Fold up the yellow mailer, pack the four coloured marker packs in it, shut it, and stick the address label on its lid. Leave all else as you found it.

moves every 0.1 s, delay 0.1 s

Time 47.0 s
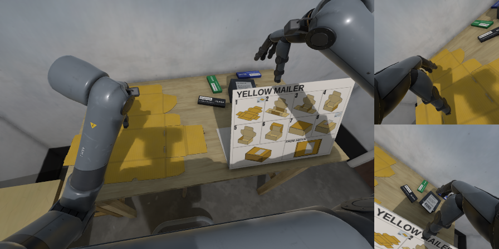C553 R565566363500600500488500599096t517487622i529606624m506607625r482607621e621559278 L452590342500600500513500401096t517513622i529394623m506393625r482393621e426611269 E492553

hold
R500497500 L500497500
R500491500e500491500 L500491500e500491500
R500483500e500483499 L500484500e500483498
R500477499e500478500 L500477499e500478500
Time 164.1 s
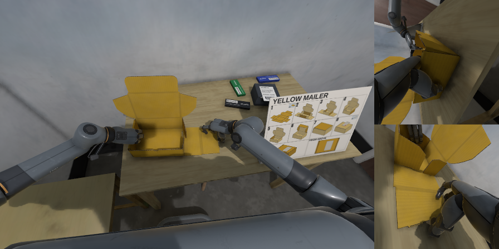C554 R533661357488599510423485562035t515511611i527580612m506544575r487540567e600603261 L439655352505582557400500508003t517465623i524445625m506446624r487448621e381580257 E494554

R496488500t504503499e499501497
R495487500t504503499
R493485501500499501500
R491484499500494500500t504503499
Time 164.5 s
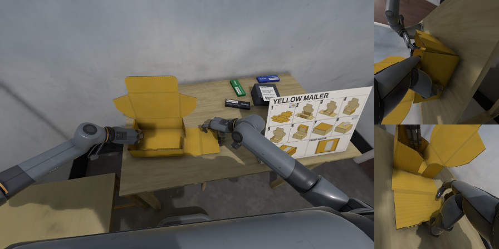C554 R532656356488599510423484562035t517511612i527580612m506544575r487540567e600603261 L439655352504582558400500508003t516465623i524446625m506446624r487448621e381580257 E494554

R488482497500488500500t503504498
R484479496500485501500t503504498
R479475496500485501500t503504498
R476477496500485500500
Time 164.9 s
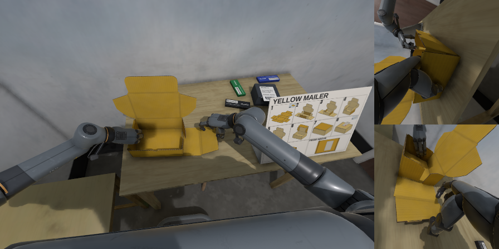C554 R527648355486599509413484547033t518513610i527580612m506544575r487540567e603598268 L439655352504582558400500508003t516465623i524446625m506446624r487448621e381580257 E494554

R475481495500485500500
R475486494499485501500
R477491494499485500500t501501500
R489503496499487498500
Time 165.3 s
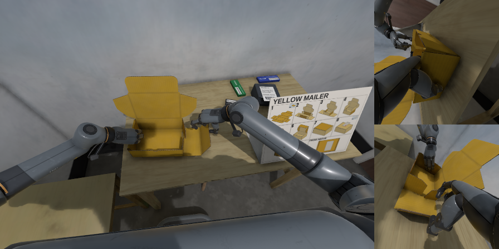C554 R517640353485599505405484526032t519514609i527580612m506544575r487540567e601596277 L439655352504582558400500508003t516465623i524446625m506446624r487448621e381580257 E494554

R501514496499490496500t500500501
R507519497499491495500
R508518497498492495500t499500501
R505510499499495497500
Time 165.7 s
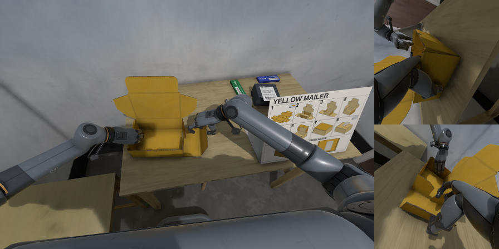C554 R518646351491600502401490511033t519513610i527580612m506544575r487540567e600595281 L439655352504582558400500508003t516465623i524446625m506446624r487448621e381580257 E494554

hold
hold
R500500501t499500500 Lt507465483m500506497
hold
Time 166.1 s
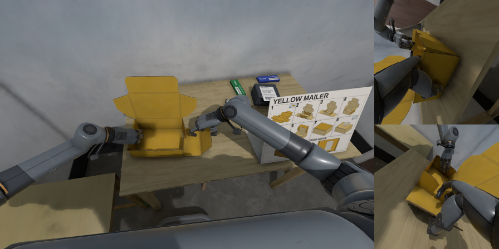C554 R519647351492600501401492508033t518513610i527580612m506544575r487540567e600595281 L439655352505582558400500508003t516465623i524446625m506446624r487448621e381580257 E494554

hold
hold
R499501502
hold
hold
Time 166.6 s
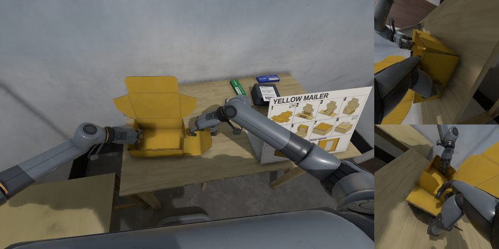C554 R519647351492600501401492508033t517513610i527580612m506544575r487540567e600595281 L439655352504582558400500508003t517465623i524446625m506446624r487448621e381580257 E494554

hold
Ri500495497
hold
Ri500495498
Ri500495500
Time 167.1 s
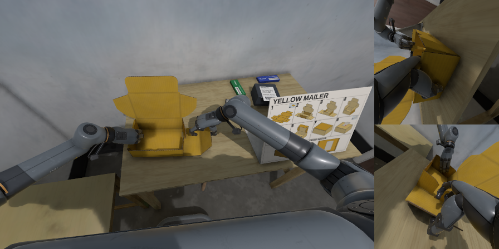C554 R518647351492600501401492508031t517513610i527575609m506544575r487540567e600595282 L439655352504582558400500508003t517465623i524446625m506446624r487448621e381580257 E494554

Ri500495500
Ri500495500
Ri500495500
Ri500495500
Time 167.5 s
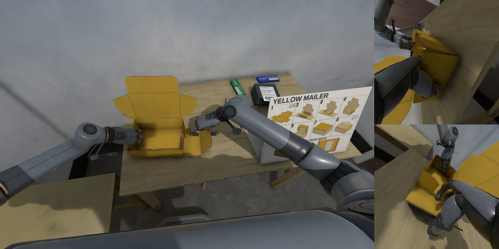C554 R518647351492600501401492508028t517513610i526569609m506544575r487540567e600595282 L439655352504582558400500508003t517465623i524446625m506446624r487448621e381580257 E494554

Ri500495500
Ri500495500
Ri500495500
Ri500495500
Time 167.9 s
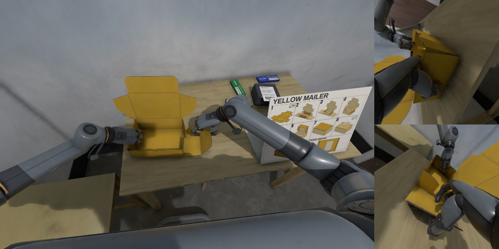C554 R518647351492600501401492508024t517513610i525563609m506544575r487540567e600595282 L439655352504582558400500508003t517465623i524446625m506446624r487448621e381580257 E494554

Ri500495500
Ri500495500
Ri500495500
Ri500495500
